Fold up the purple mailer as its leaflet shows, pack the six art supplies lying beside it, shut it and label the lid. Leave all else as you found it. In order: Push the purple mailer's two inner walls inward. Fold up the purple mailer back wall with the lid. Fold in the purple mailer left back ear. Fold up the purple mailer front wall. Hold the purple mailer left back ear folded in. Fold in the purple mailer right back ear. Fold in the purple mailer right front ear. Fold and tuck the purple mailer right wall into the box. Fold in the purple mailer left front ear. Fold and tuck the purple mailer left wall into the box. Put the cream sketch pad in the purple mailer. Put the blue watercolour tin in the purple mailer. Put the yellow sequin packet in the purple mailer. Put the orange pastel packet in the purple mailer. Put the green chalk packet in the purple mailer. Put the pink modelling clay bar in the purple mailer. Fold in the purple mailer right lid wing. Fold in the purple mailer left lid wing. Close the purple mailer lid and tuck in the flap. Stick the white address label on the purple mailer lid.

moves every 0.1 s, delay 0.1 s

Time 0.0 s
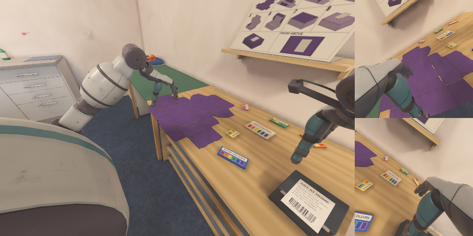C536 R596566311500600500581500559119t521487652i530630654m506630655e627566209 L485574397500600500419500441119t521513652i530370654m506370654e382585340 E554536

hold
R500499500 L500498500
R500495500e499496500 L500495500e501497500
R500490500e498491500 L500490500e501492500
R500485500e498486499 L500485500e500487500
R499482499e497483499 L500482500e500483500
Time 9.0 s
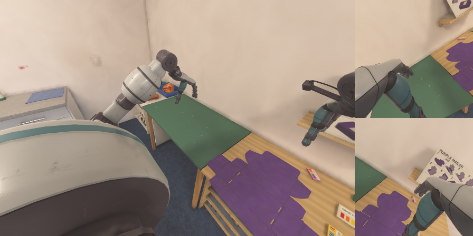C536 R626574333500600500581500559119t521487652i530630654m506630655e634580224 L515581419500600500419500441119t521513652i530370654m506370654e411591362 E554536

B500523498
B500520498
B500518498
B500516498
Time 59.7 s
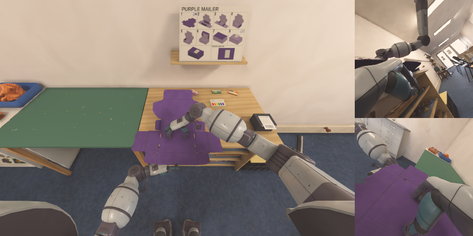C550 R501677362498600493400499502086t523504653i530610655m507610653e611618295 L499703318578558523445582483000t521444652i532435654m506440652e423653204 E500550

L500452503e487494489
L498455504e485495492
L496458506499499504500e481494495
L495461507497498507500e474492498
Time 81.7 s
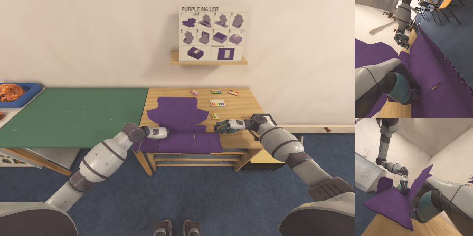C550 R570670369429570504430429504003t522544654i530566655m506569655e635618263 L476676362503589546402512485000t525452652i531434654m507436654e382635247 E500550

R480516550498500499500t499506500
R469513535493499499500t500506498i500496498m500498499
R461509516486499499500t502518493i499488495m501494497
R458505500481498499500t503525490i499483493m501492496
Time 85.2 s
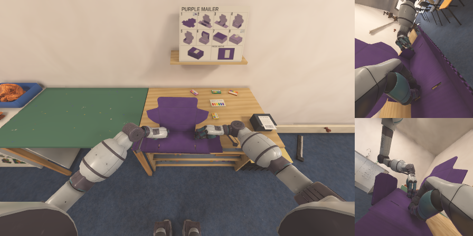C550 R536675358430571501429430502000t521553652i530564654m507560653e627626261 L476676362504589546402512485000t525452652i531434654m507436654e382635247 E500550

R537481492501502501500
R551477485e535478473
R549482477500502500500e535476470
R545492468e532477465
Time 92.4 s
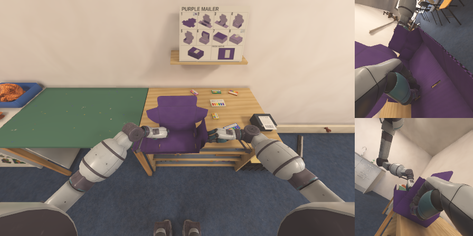C550 R546665348429571505430429506000t520553652i528564654m506559652e638621245 L476676362503589546402512485000t524451652i531434654m507436654e382635247 E500550

R482487516t505525489i501481491
R482490514499498500500t504526488i499480491
R485493510t505528487i499479490m500494496
R492497506500500500500t506529486i502478490m500493496
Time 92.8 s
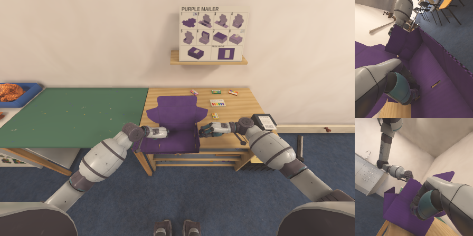C550 R539660354429571501429429502000t520553652i529564654m507560653e634622255 L476676362504589546402512485000t524451652i531434654m507436654e382635247 E500550

Rt505529486
Ri499479490
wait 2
R499502501
hold
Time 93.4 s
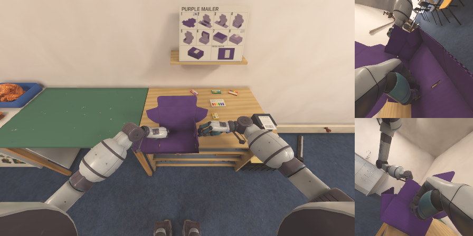C550 R538660354429570502430429502000t520553652i529564654m506560652e634622256 L476676362504589546402512485000t524451652i531434654m507436654e382635247 E500550

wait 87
R505500499500499502500t505526488i500481491m500495497
R510497496500499504500t503509495i501497497m500507500
R514496495500499505500t502483501i500515501m499524503
R514494495500499505500t501471503i500526501m499528503
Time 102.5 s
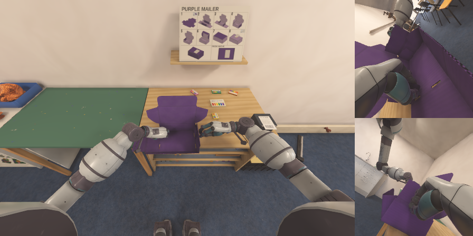C550 R541658353427568501432427501000t521554651i531565654m506563652e634623254 L476676362504589546402512485000t524451652i531434654m507436654e382635247 E500550

R515495495499498505500t501471503i501529501m500530502
R515495495499498505500t500479501i500520500m501520500e505496496
R514496495499498505500i499511499m501510499
R509496495500498505500i498506499m500502499
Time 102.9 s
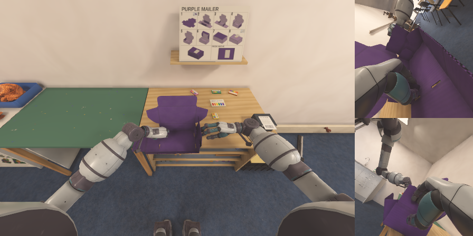C550 R547656350422563500437422499051t522524654i531594655m506597655e636622252 L476676363504589546402512485000t524451652i531434654m507436654e382635247 E500550

R485497497i499503500m500498500
R462497500i500501500
R455502501e486512506
R467506501e489509505
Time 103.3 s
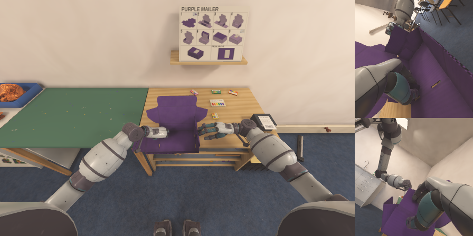C550 R537654348420560498440420498055t522521653i530597654m506596654e633625252 L476676363504589546402512485000t524451652i531434654m507436654e382635247 E500550

R483508501i500500501
Ri500499500
Rm500502501
hold
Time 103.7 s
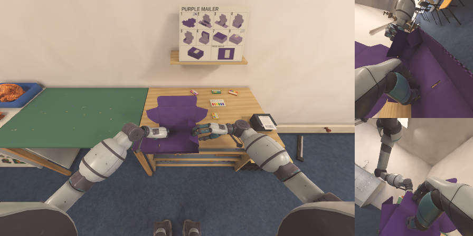C550 R533655348420560498440420498054t522520653i530596654m506595654e631626253 L476676362504589546402512485000t524452652i531434654m507436654e382635247 E500550

hold
R499501500496504499500t500498500i500501501m500504501
R499501498494508498500
R500502496492510497500i500501500m500504500
R500502496492511498500m499504500
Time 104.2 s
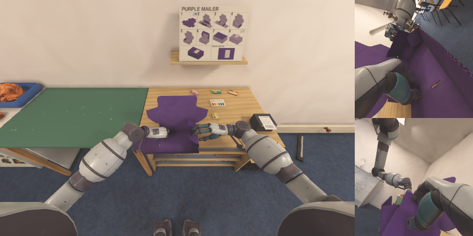C550 R533655348421561500439421505057t522519653i530597655m506597655e632626250 L476676362504589546402512485000t524451652i531434654m507436654e382635247 E500550

R500502496491512499500t500497500i500503500m500505500
R500502495491514500500t500498500i500502500m500503500
R500502494491514500500t500495500i500506500m500503500e513492474
R499503493490515500500t500498500i500504500m500499500
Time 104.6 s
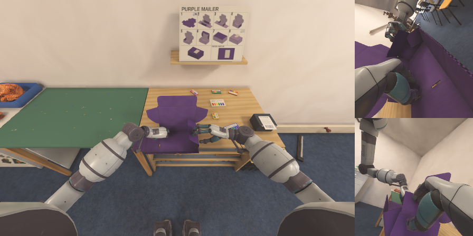C550 R533656346422563505440424524062t522517653i530599655m506602655e636624241 L476676362504589546402512485000t524451652i531434654m507436654e382635247 E500550

R500502492490515499500t500496500i500507500m500502500
R500503491490514499500t500499500i500504500m500500499
R500503491490514499500t500495500i500507500m500504500
R500504491490514499500t500498500i500503500m500501500
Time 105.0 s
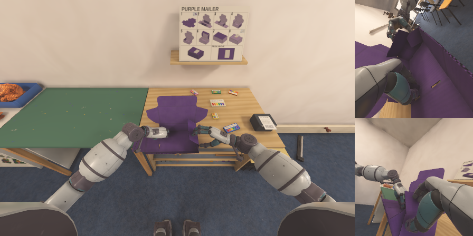C550 R533656342425565512447430548070t521514653i530605655m506603654e643619229 L476676362504589546402512485000t524451652i531434654m507436654e382635247 E500550

R501504489489514499500t500495499i500505499m500505500
R500504488490514499500t500498500i500502499m500502500
R497504490493513501500t500495500i500504500m500505500
R494504493496513503500t500498500i501500500m500502500
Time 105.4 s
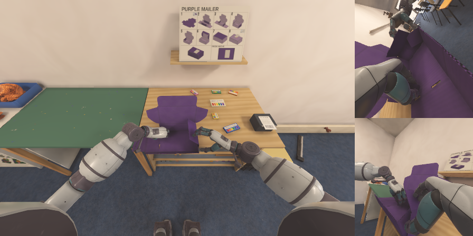C550 R534657338428567516457438565079t521510653i530611654m506607654e648613224 L476676362504589546402512485000t524452652i531434654m507436654e382635247 E500550

R492504494498513505500t500496500i500503500m500505500
R491504495499513505500t500498500i500501500
R490504496500512505500t501494500i500504500m500507500
R489504499501512505500t503499500i500501500m500502500
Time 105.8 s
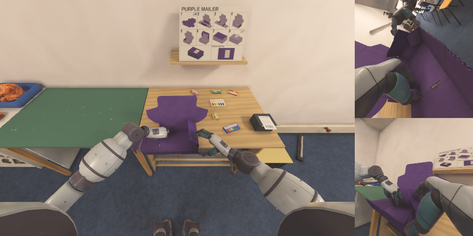C550 R532658335428564527473439574088t519504653i530614654m506612654e644617214 L476676362504589546402512485000t524452652i531434654m507436654e381635247 E500550

R487504501501513506500t505497501i500504501m500503500
R486504503502512506500t506500501i500502500m501500500
R488504507506507506500t507498501i500505500m500503500e444539467
R491505511510501506500t506505501i500499500m500498500e435543470
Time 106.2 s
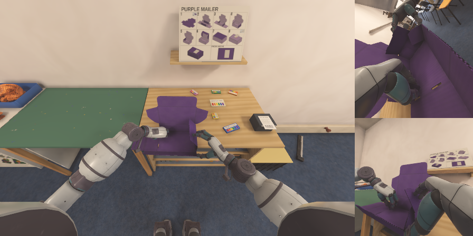C550 R530657335430560537488438577101t517496652i530618655m506616654e635623204 L475676363503589546402511485000t523452652i531435653m507436654e381635247 E500550

R495504513512498506500t505505501m500499500e433542477
R496504512512497506500t505518502i500489501m500495500
R496506511512496507500t503524502i500486501m500494500
R494505512511496506500t502518502i500491501m500497500
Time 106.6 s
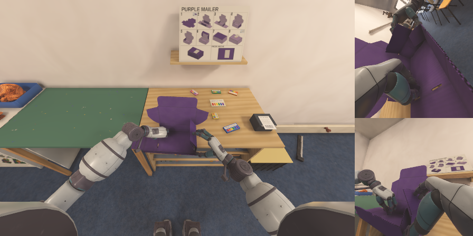C550 R530657337425552542489428569100t520494652i530616655m506614654e619635197 L475676363503589546402511485000t523453652i531435653m507436654e381635247 E500550

R489506511505494501500t503509502i500500501m500501500
R485506511498492494500t502505501i500505500
R484507511493490490500
R484508510492491489500
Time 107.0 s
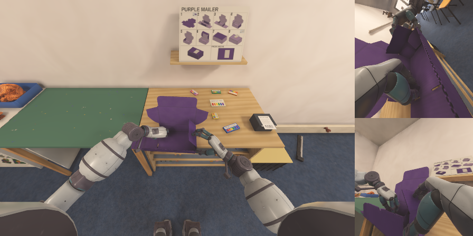C550 R529658339422552536480426565092t520499653i530611656m506612654e621635204 L475676364503588547402511485000t523453652i531436653m507437654e382635248 E500550

R486507509491493490500
R488508507491496491500
R491507506492498493500 L502515498
R493505504494499496500
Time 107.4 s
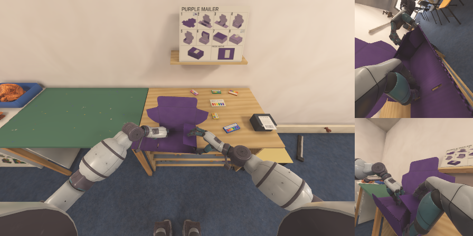C550 R526661340430570518461443572095t521497653i530613655m506613654e648612233 L475676363503589546402511485000t523453652i531436653m507437654e382635247 E500550

R494505503496499497500t500509502e511482526
R494506502496498497500t501510502i500499500
R492507503495498497500t501512501i500497500m499496501
R493507503494498497500t502513501i500496500
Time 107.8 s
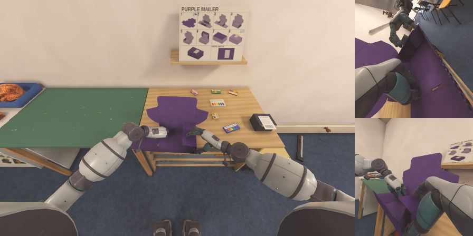C550 R525661341433573515459447574096t520498653i530612655m506616653e652606240 L475676363503589546402511485000t523453652i531436653m507437654e381635247 E500550

R497509503493498496500
R499510503t503516502i500497500m499494502
hold
Rt502516501i500498500m499493502
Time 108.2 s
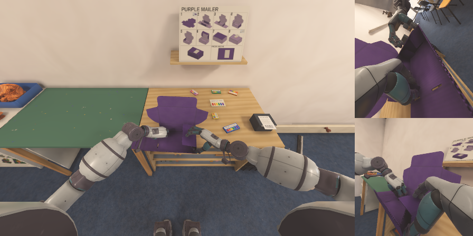C550 R525661341435575512457451575093t520499653i530608655m507617653e656596250 L475676363503589546402511485000t523453652i531436653m507437654e381635247 E500550

hold
Rt502517501i500498500m498491501
R498509503496497498500t502515501i500499500m498492501
R501507502497496496500t501509501i500504500m498495502
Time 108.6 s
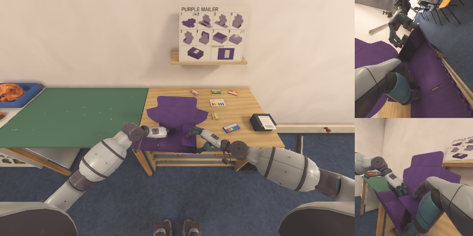C550 R525661341435575512457451575092t520500653i530606655m508617653e656597250 L475676363503589546402511485000t523453652i531436653m507437654e381635247 E500550

R504505501498495495500t501500501i500511500m499500502
R507504500498494495500t500496500i500512500m499501502
R506503500499494497500t499499499i500504499m499496501
R504502501501496500500t500506500i500496500
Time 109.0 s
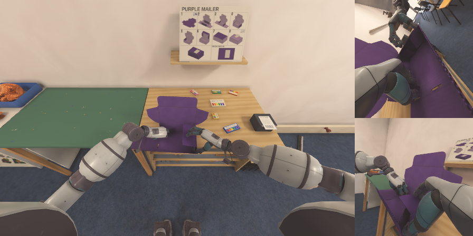C550 R527660339438578510451452573099t521499654i530617655m507620654e658593251 L475676363503589546402511485000t523453652i531436653m507437654e382635247 E500550

R504502502503498502500t501520501i500487500m499490500
R504501503504499503500t501532499i500479500m500486499
R504501504504500503500t501524499i500485500m500488500
R503500504505500504500t501516498i500492499m500490500
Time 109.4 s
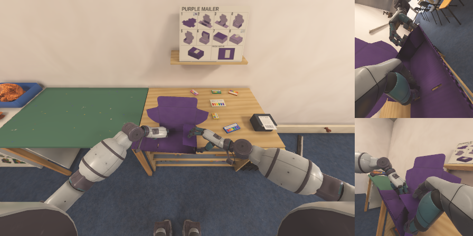C550 R528660340436576512450448569077t521512654i530604655m506614654e655602242 L475676363503589546402511485000t523453652i531436653m507437654e382635247 E500550

R502500505507500507500i500496499m500488500e474539464
R503500504510500510500t502506499i500498499m500491500e461551453
R505500500512501513500t501499500i500503500m500496500e448557444
R507501496513501514500t501497500i500505500m500499500e443553447
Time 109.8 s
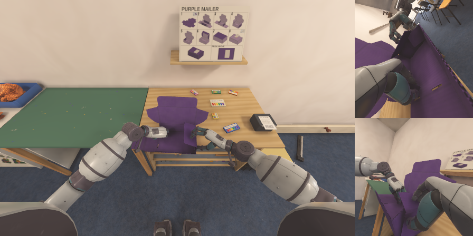C550 R530658341429567521456435562056t520521653i530594654m506601654e640622222 L475676363503589546402511485000t523453652i531436653m507437654e381635247 E500550

R505502494513496510500t501490500i500510500m500505500
R502503495512490505500t501495500i500503500m500499500
R500504496511487502500t501494500i500505500m500502500
R499504498508487500500t500497500i500504500m500502500
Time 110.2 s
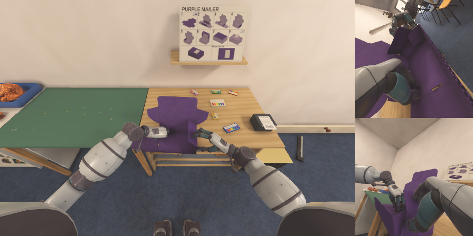C550 R531658339421555526461422548068t521514653i530602654m506603654e629631214 L476676363503589546402512485000t523453652i531436653m507437654e382635247 E500550

R496503499502489493500
R494502501497493488500t500499500m500501500
R496502499492501490500t500496500i500503500m500504500e531475514
R499502495490507494500t500498500i500501500m500503500e526477499
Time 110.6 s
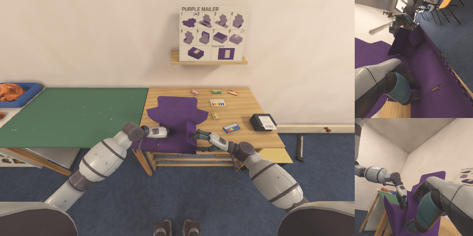C550 R530659338422560518450423538073t521512653i530606654m506605654e632629222 L475676363503589546402511485000t523453652i531436653m507437654e382635247 E500550

R501501492489511496500t500495500i500503500m499507501
R501500492489511496500t500498500i500501500m499502501
R500502491488510496500t500495500i500504500m500505500
R500502491489510497500t500498500i500502500m500501500
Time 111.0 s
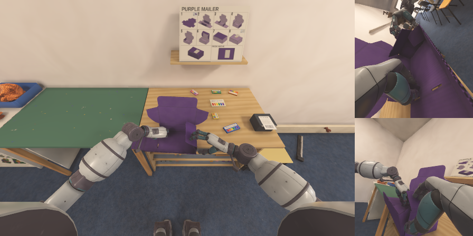C550 R530659335428568517450433555082t521508653i530609654m505612655e642620221 L475676363503589546402511485000t523453652i531436653m507437654e382635247 E500550

R499502491491511499500t500495500i500505500m500503500
R498503491494511501500t500497500i500502500m500499500
R497504491495510502500t500494500i500505500m500502500
R497504492495509502500t500492500i500507500m500505500
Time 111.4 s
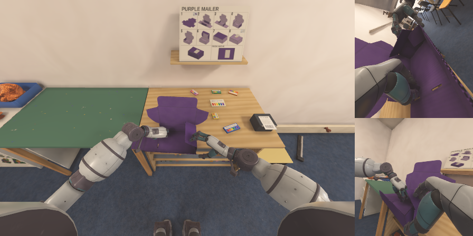C550 R530659331432571519458442570091t521504653i530613654m505617655e650610221 L475676363503589546402511485000t523453652i531436653m507437654e382635247 E500550

Rt500490500i500510500m500509500
Rt500490499i500509500m501511499
Rt500491498i500509499m501513499
Rt500494499i500506499m501510499
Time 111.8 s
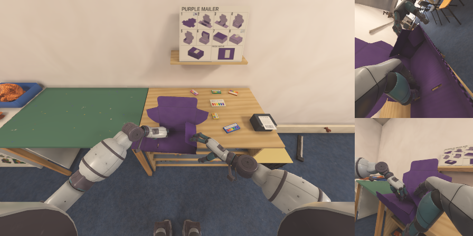C550 R529660328433571522466444575111t521493653i530623654m505626654e651608220 L475676363503589546402511485000t523453652i531436653m507437654e382635247 E500550

Ri500503499m500503500
Ri500502500m500496501
hold
hold
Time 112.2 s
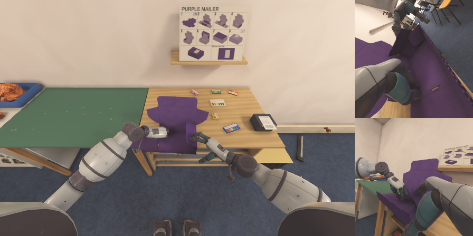C550 R529660329433571522465444575119t521487652i530629653m506634654e651608220 L475676363503589546402511485000t523453652i531436653m507437654e382635247 E500550

R497500502500504502500i500497501m500496500
R493499504501507504500t500503501i500495501m500494500
R491499503502509505500i500495502m500498501
R492501501502510505500t500513503i500490502m500496501
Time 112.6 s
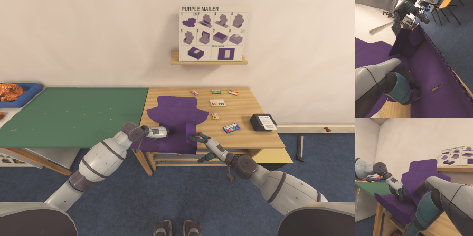C550 R528659329432569525470442576119t521487652i530627654m506629654e649611217 L475676363503589546402511485000t523453652i531436653m507437654e382635247 E500550

R493502500502510505500t500524505i500483503m500491501
R494503501502510505500t501527504i500481502m500489500
R494503501502510504500t501526502i500482501m500490500
R494503501503509504500i500487500m500493500
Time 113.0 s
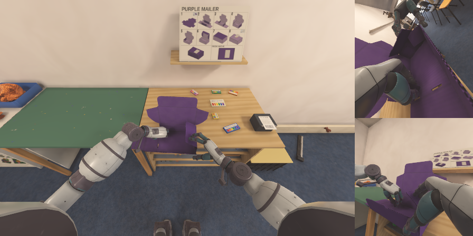C550 R525659330431562538487438577082t522513657i530610657m506619655e633625201 L475676363503589546402511485000t523453652i531436653m507437654e382635247 E500550

R496501505506504504500t501515499i500488500m500494500e442533462
R499502509509499503500e433535467
R501502512511495503500t500508497i500492498m500495499e433533479
R502502511511493503500t500505496i500491497m500490499e441528491
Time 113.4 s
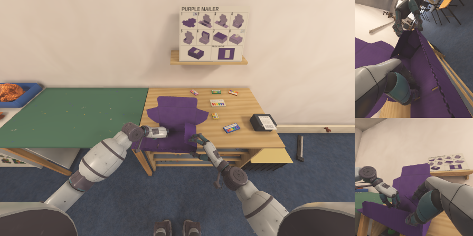C550 R524659331430556545493432573059t522526657i530599657m506612655e616635190 L475676363503589546402512485000t523453652i531436653m507437654e382635247 E500550

R502503510511492504500t500524491i500474494m500471497e455522502
R502502510510493503500t500518494i500478496m500473498e467517510
R502502507507495503500t499509497i500487498m500482499e482510509
R500501505t498497501i500501501m500496501e494504506
